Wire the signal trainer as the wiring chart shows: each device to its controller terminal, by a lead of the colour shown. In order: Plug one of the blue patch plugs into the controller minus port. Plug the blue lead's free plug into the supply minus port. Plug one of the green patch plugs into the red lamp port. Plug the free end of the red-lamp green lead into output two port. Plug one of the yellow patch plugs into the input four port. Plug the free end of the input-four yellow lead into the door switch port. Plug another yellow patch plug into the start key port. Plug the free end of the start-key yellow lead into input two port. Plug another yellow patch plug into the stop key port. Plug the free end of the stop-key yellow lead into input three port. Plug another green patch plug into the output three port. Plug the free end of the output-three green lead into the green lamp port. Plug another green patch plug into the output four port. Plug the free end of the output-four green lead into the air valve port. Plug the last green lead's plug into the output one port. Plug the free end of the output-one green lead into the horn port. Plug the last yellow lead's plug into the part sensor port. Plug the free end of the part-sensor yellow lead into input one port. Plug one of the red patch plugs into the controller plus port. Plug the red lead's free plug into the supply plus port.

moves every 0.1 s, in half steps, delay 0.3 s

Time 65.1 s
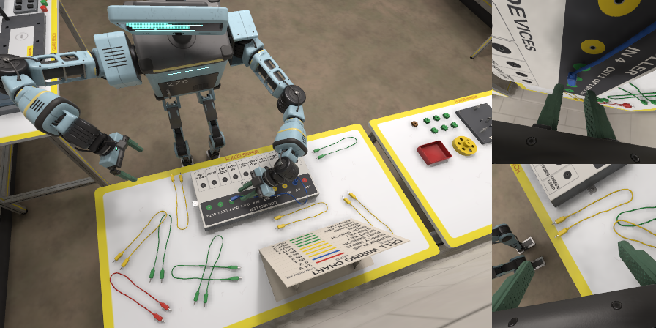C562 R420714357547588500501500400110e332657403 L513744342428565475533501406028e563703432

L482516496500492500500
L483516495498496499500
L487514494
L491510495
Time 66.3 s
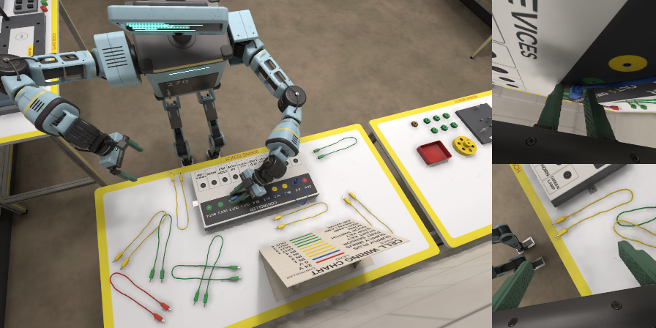C562 R420714357547588500501500400110e332657403 L506750341432564465545500411019e564706434

hold
L502486501
L505470504
L508456509
L509448511
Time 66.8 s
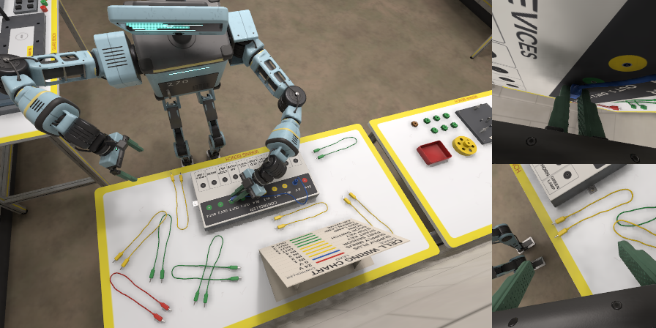C562 R420714357547588500501500400110e332657403 L506749341432564465545500411012e564706434

L510438516499502497500
L514430523497506495500
L518428537493512489500
L522430549489518482500e535450530
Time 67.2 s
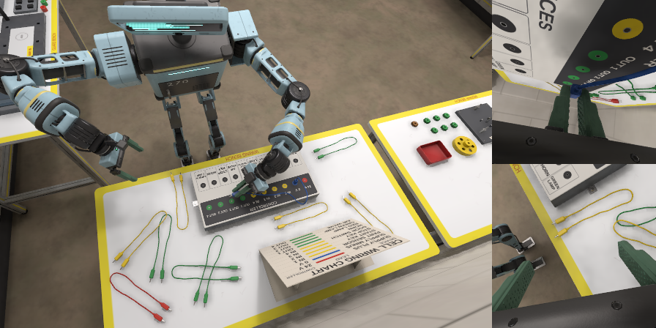C562 R420714357547588500501500400110e332657403 L508737343432564465545499411012e568700436

L525438554488522479500
L523444553488524479500
L523446552487524481500
L523448552488522479500
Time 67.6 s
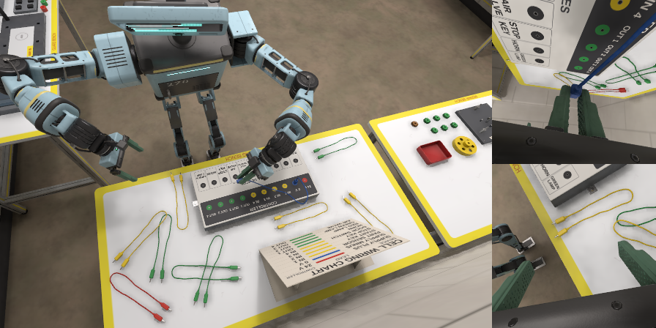C562 R420714357547588500501500400110e332657403 L512724351435569467536489407012e574693441

L523452552486522479500
L524452550486522479500
L524452550488522479500
L521452551488524479500
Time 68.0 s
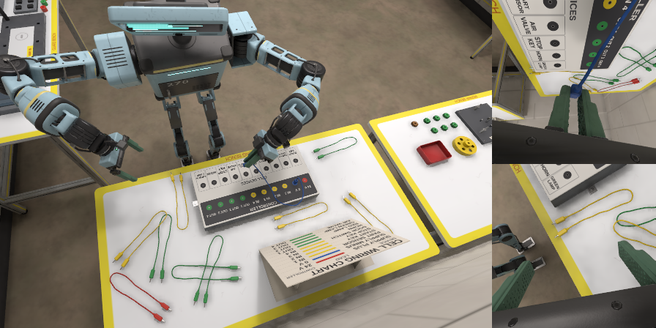C562 R420714357547588500501500400110e332658403 L517712363441575470517475405012e579685448

L521454551487524481500e514470534
L524454550487522481500
L524454550488522479500
L524456550488522479500
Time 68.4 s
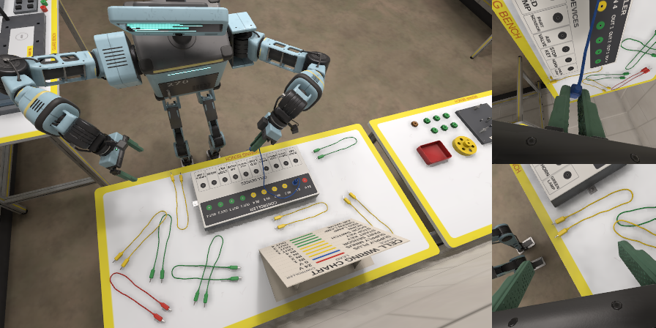C562 R420714357547588500501500400110e332658403 L522702374449581471496464407012e583679455

L524452550486522479500
L522452549486522479500
L521456547488522479500
L521462545488522479500
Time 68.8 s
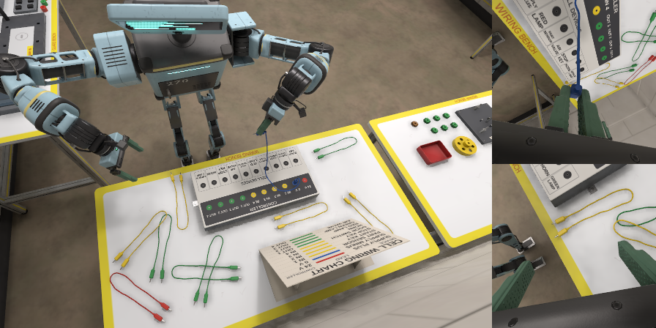C562 R420714357547588500501500400110e332657403 L528692385456585470474457413012e586674463

L521470540488522479500
L522476536487522481500
L522486530487522481500
L517494524487520481500
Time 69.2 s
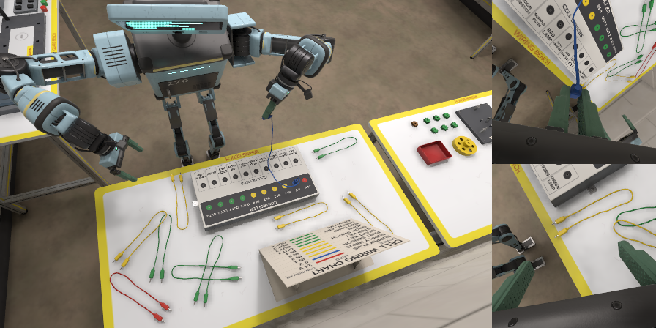C562 R420714357547588500501500400110e332657403 L532683395465588468454454424012e588670470

L510500514492512487500
hold
hold
hold
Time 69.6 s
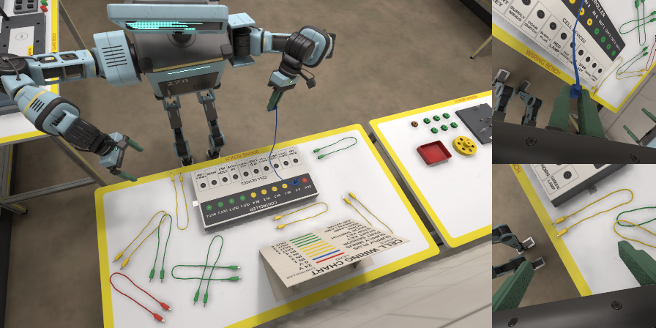C562 R420714357547588500501500400110e332657403 L537680401472589464437455437012e590670475

hold
L506508506494510492500
L512518510489520482500
L515530507486522479500
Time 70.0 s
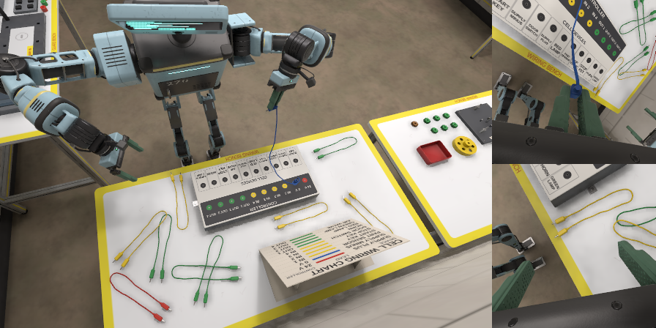C562 R420714357547588500501500400110e332657403 L537680401473589464436455438012e590670476

L511540504485522481500
L510546501487522481500
L511546499488522479500e506514527
L511548497486522479500
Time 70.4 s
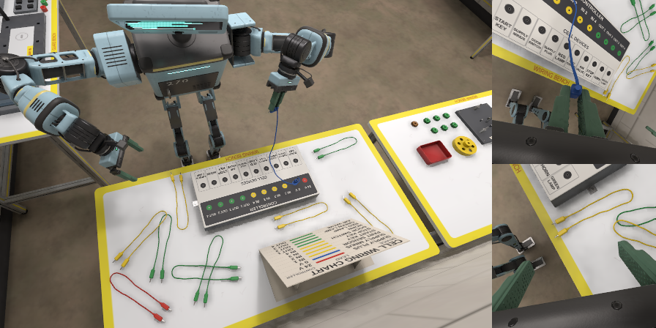C562 R420713357547588500501500400110e332657403 L539685402479589459423459451012e591672479

L511546497486522479500
L511546499485522481500
L511550499485520481500
L511550497486520479500
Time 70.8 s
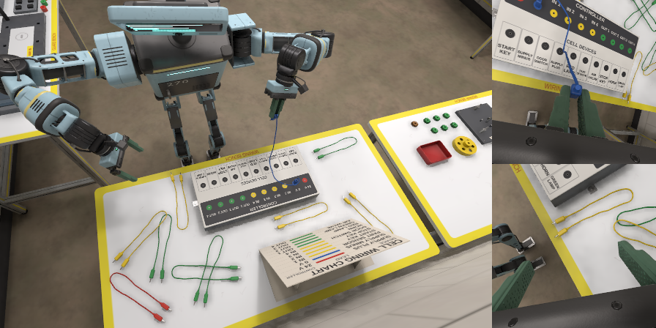C562 R419714357547588500501500400110e332657403 L541695402485587453410468469012e592676485

L509550497486522479500
L512552495486522479500
L514554494487522481500
L521558488487522481500
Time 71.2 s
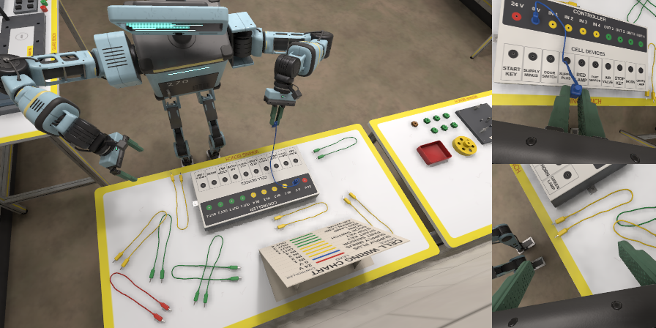C562 R420713357547588500501500400110e332657403 L544706402490583446403480487012e593681491

L529562482487520481500
L539564470490514486500
L549562459494508492500
L552556456
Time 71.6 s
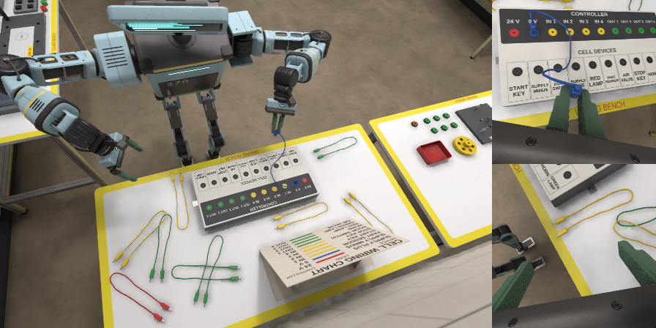C562 R420714357547588500501500400110e332657403 L548719399492579439400495505012e594685496

L546550460e501506484
L538546466
L529542474
L518538483
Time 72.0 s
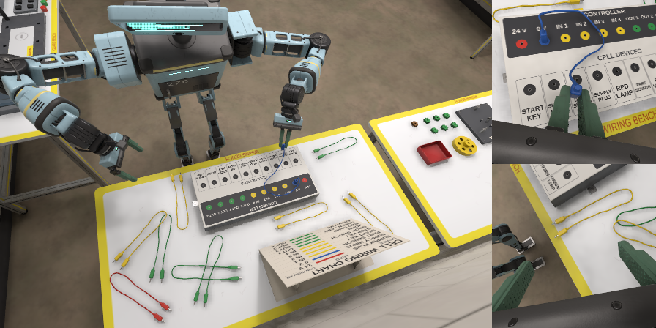C562 R420714357547588500501500400110e332657403 L558732391493577437401500511012e594689496

L510532488
L504524493
L503512497
L503506499
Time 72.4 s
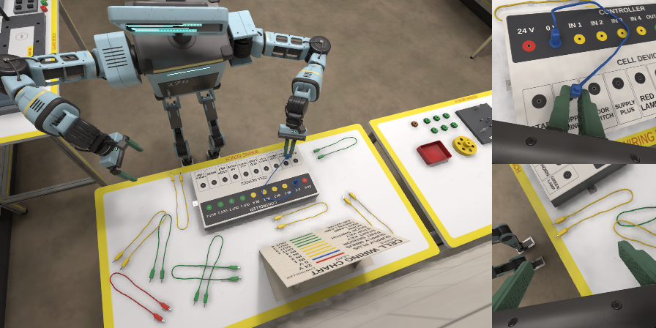C562 R420714357547588500501500400110e332657403 L563741386493577437401500511012e593691493

L500502500
hold
hold
L500504500
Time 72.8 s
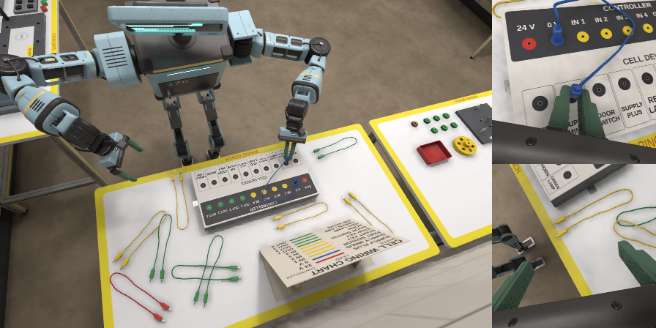C562 R420714357547588500501500400110e332657403 L564743385493577436401500511012e593692492

L500506500
L500508500
L500506500
L500506500
L500506500
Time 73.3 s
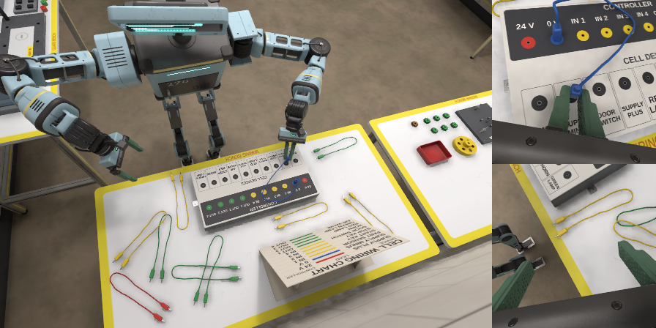C562 R420714357547588500501500400110e332657403 L564744385493577437401500511012e593692492

L500506500
L500504500
L499504502
L499506502
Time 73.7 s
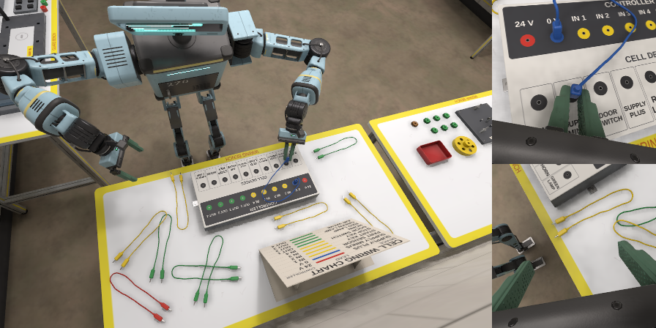C562 R420714357547588500501500400110e332657403 L564746385493577437401500511012e593692492

hold
hold
hold
L497506501
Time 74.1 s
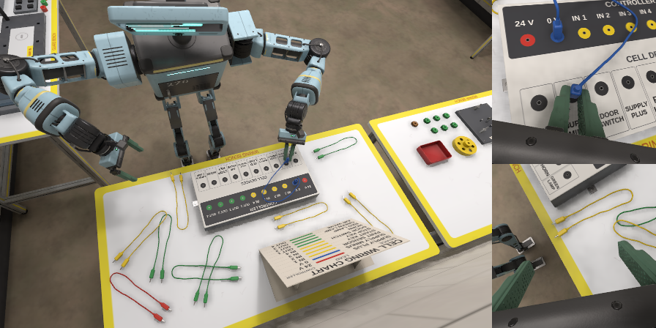C562 R420714357547588500501500400110e332657403 L564746385493577436401500511012e593693492

L497510501
L499512502
L499514502
L499514502
L499516502
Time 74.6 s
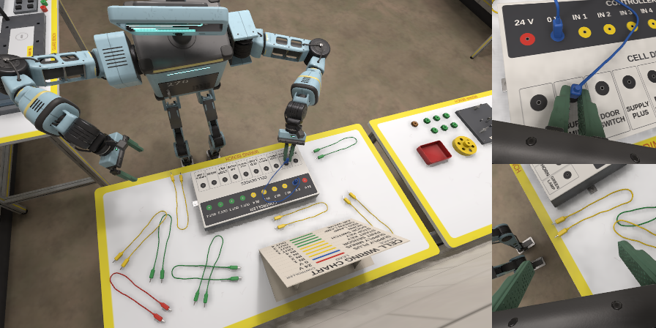C562 R420714357547588500501500400110e332657403 L564747385494576436401501511012e593693492

L499520502
L499522502
hold
hold
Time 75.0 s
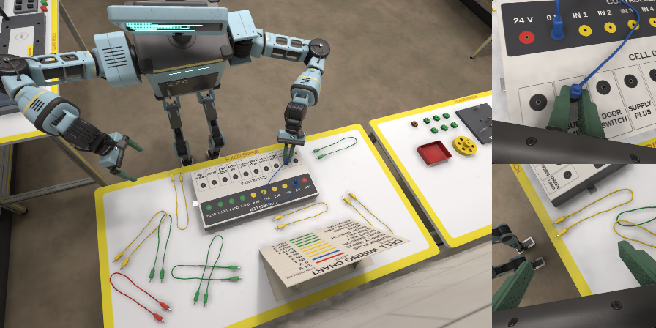C562 R419713357547588500501500400110e332657403 L564748385493576435401501511012e593693492

L499516502
L497520501
hold
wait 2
L499510502
